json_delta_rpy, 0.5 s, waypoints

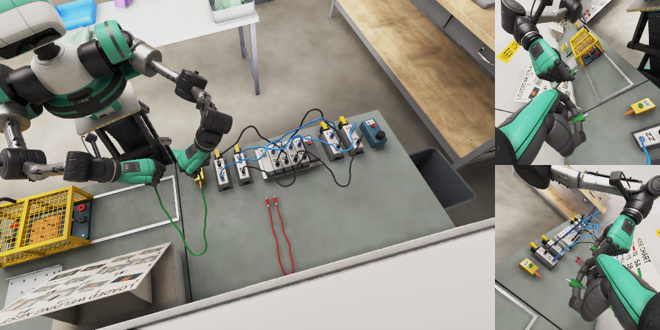R 513 137 333, 1 0 -100, 10 99 0, 3, tips 18 34 107, 19 57 109, 6 46 63, -10 43 56, -22 42 51. L 551 271 332, 5 0 -100, 8 100 0, 2, tips 18 -34 106, 18 -58 108, 6 -45 62, -10 -43 56, -22 -41 51. Base. Camera 942 320 992, -44 13 -89, 45 89 -9

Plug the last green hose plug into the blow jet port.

{"right": {"position": {"x": 0.7, "y": -0.2, "z": 10.0}, "rotation": {"roll": -0.1, "pitch": 0.0, "yaw": 0.0}, "grip": 0.00, "thumb": {"thumb_x": 0.1, "thumb_y": 8.1, "thumb_z": -4.0}, "index": {"index_x": 1.2, "index_y": -8.1, "index_z": -5.1}, "middle": {"middle_x": 0.0, "middle_y": 0.0, "middle_z": -0.1}, "ring": {"ring_x": -0.4, "ring_y": -0.5, "ring_z": 0.5}, "little": {"little_x": 0.4, "little_y": 0.0, "little_z": 0.0}}, "left": {"position": {"x": 0.8, "y": -0.7, "z": 10.6}, "rotation": {"roll": 0.1, "pitch": 0.0, "yaw": 0.0}, "grip": 0.00, "thumb": {"thumb_x": 1.5, "thumb_y": -14.7, "thumb_z": -7.7}, "index": {"index_x": 4.0, "index_y": 16.9, "index_z": -12.0}, "middle": {"middle_x": 0.0, "middle_y": 0.0, "middle_z": -0.1}, "ring": {"ring_x": -0.4, "ring_y": 0.4, "ring_z": -0.5}, "little": {"little_x": 0.8, "little_y": 0.9, "little_z": 0.6}}}
